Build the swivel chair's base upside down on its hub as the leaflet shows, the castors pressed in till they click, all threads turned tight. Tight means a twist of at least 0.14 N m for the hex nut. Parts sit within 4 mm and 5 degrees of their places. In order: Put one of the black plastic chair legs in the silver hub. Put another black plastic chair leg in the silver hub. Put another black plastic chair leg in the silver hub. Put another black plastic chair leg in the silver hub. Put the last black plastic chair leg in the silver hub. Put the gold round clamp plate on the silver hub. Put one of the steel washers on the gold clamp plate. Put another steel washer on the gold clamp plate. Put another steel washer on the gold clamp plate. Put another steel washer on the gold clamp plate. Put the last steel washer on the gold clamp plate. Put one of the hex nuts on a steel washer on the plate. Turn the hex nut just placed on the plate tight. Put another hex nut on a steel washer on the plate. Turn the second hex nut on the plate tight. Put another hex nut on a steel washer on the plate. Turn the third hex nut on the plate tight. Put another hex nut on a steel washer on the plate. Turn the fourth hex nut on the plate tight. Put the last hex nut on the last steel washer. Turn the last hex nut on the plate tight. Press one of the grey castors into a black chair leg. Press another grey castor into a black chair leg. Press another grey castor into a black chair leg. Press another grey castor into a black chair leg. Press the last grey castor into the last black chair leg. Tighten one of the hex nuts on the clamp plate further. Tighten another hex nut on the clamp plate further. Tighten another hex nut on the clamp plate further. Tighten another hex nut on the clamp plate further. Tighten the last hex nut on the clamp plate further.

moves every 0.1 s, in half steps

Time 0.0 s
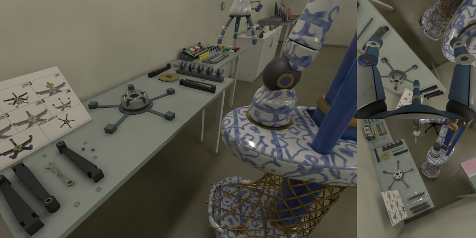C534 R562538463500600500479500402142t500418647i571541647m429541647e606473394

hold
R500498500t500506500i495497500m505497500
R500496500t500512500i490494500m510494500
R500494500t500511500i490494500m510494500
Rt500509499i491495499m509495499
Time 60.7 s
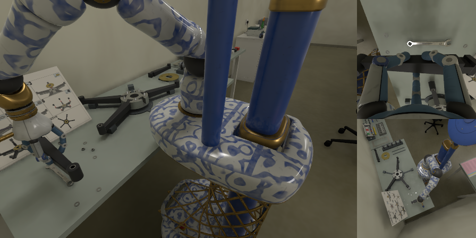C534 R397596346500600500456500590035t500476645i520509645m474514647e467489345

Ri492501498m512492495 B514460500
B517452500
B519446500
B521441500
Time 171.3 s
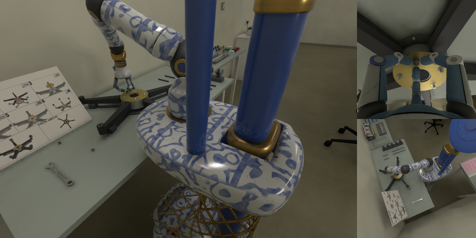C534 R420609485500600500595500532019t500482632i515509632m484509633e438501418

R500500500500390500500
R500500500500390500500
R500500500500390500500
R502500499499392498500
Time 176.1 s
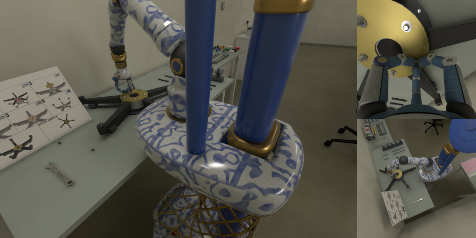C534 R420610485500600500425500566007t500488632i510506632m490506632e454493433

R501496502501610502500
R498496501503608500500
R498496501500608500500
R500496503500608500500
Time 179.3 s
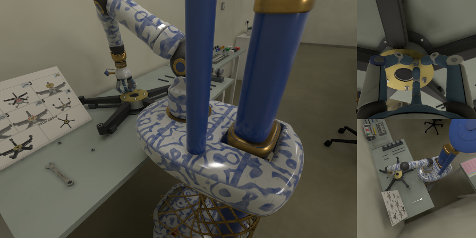C534 R420609485500600500543499590020t500482633i515510633m484509633e443498423

R500500500500390500500
R500500500499392498500
R500498500499392498500
R500498500499390498500
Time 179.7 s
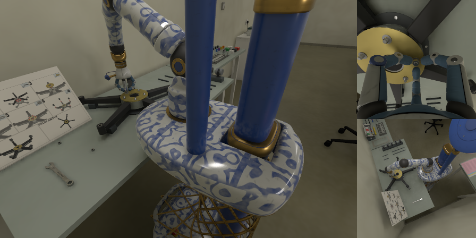C534 R420609485500600500466500594020t500482633i515510633m484509633e449495428

R502500499499390498500e521492519
R500500500500392500500
R500500500500392500500
R500500500499392498500
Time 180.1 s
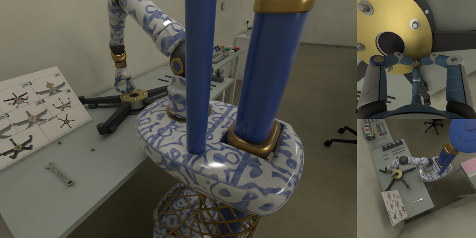C534 R420609485500600501409500541020t500482633i515510633m484509633e454493433

R500500500499390498500
R499500498499390498500
R502500499499392498500
R502500499500392500500
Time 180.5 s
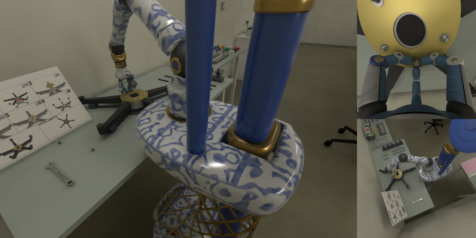C534 R420609485500600500407501464020t500482633i515510633m484509633e459492438

R500500500500390500500
R500500500499390498500e523504518
R500500500499392498500
R499500498499392498500
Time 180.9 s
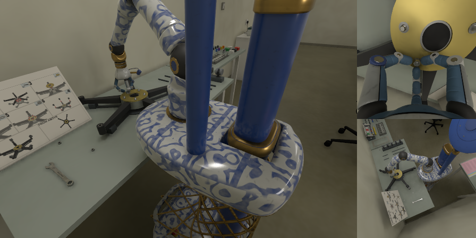C534 R420609485500600500461501408020t500482633i515510633m484509633e464493442

R502500499500390500500
R500500500500390500500
R500500500499392498500
R499500498499392498500
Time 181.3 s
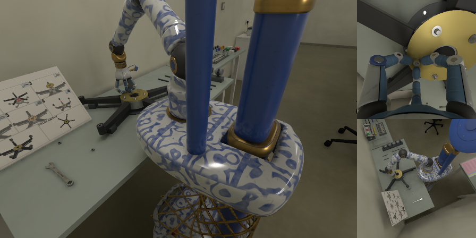C534 R420609485500600501529500404020t500482633i515510633m484509633e470495447

R500500500498398501500
R500500500498434501500
R500500500500474500500
hold
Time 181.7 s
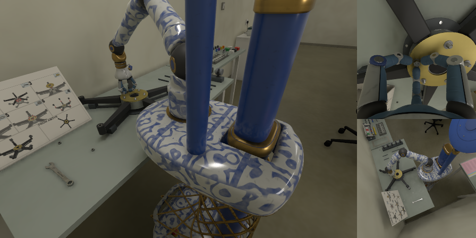C534 R420610485500600500571500430020t500482633i515510633m484509633e474496450

hold
R503500500t500503500i498498500m502499500
R503500500500508500500t500505500i496497500m504498500
R502500499500546500500t500505500i496497500m504498500e499498498
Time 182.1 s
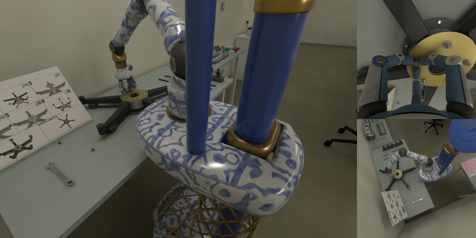C534 R420610485500600500567500426014t500485633i513508633m486508633e474496450

R500500500500584500500t500504500i496497500m504498500
R500500500501604502500t500499500i496497500m504498500
R500498500501610502500i498499500m501500500
R500498500500610500500t500509493i488494490m512493490
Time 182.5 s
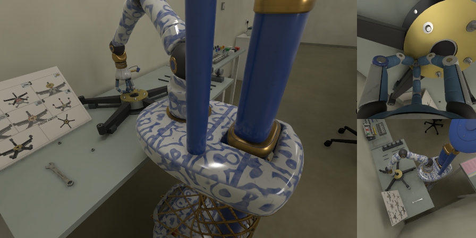C534 R421610485500600500508500400011t500485633i511505633m489507633e470494447

R498500501500608500500t500519485i478489477m522486477
R498498501500608500500t500524479i472485466m528482466
R500496500501608502500t500522482i473485468m527482468
R500496500501610502500i473485469
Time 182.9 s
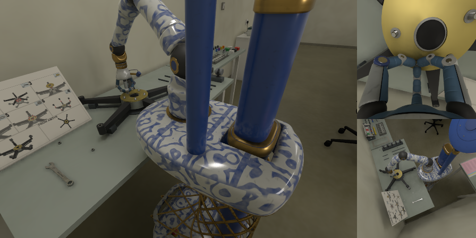C534 R421610485500600500428500431006t500489631i509505631m490507631e465493442

R498496501500610500500m526482469
R498496501500608500500
R498496501501608502500
R500494503501610502500
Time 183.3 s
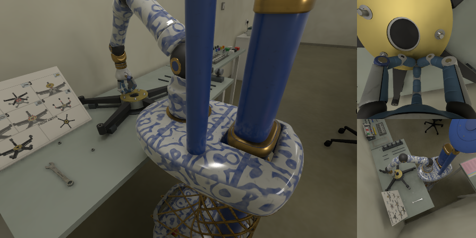C534 R420610485501600500400501503006t500489631i509505632m490507632e459493438

R500494503500610503500
R500494503501608502500
R501494504501608502500
R501494504501608502500
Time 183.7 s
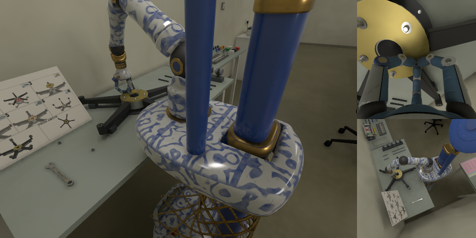C534 R420610484501600499425501566006t500489631i509505632m490507632e454494433

R502494503502608503500
R502494503503610500500
R502494503503610500500e470508472
R502494503503610500500
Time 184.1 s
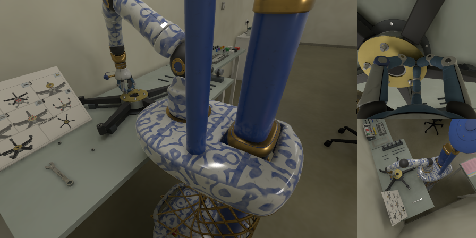C534 R420610485501600499495501600006t500489631i509505632m490507632e448495429

R504494502503608500500
R504494502503608500500
R504492502503608500500
R504492502501608502500t500521483i474485468m527482467
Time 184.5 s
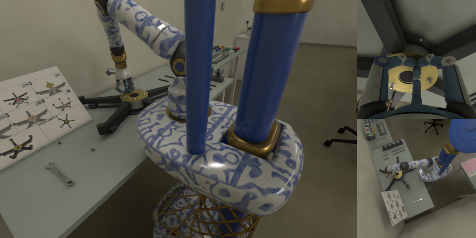C534 R420610485500600500574500567006t500489631i508505632m490507632e443498424

R504492502500610500500
R503492500502610499500
R503492500502608499500
R503492500502608499500
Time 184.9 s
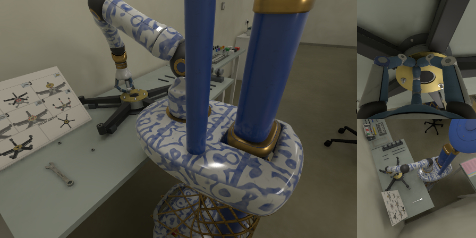C534 R420611485499600500600501494006t500489631i508505632m489506632e439501420

R502492499500608500500
R502492499500610500500e475524476
R502492499500610500500e472530471
R500492500499608498500e475530476
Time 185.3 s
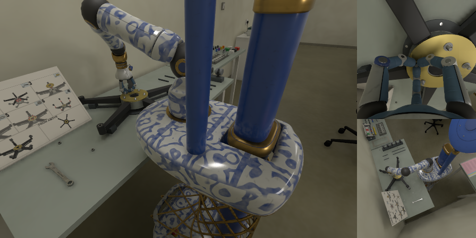C534 R420611485499600500573501431006t500489631i508505632m489506632e434506415

R500492500500602500500t500516488i478487477m522485477
R500490500500568500500t500506496i491495493m509494493
R498492501499524498500t500499500i500499500m500499500
R498492501499464498500t500498500i500500499m499500500
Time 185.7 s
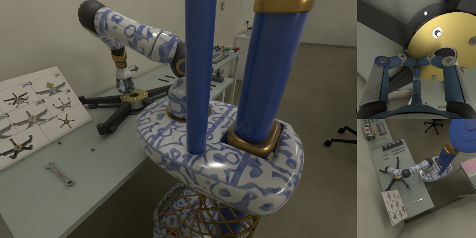C534 R420610485500600500534500406008t500489631i510507634m489507633e432509413

R500496500499416498500t500497500i500500499m499500499
R502502499499392498500t500497500i501501499m498501499
R500502500499388498500t500495500i505503499m496503499
R500502500499388498500i506502499m496503500e515484514
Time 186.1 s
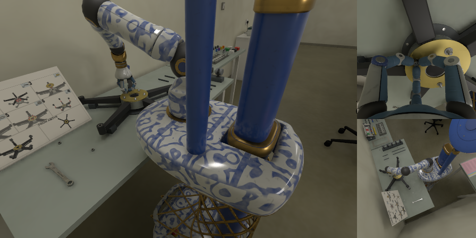C534 R420610485500600500584500446013t500485632i511508632m487508632e435505416

R500500500500390500500t500497501i505502500m498502501
R503500500500390500500i502500501m499500501
R502498499500390500500
R502500499499390498500
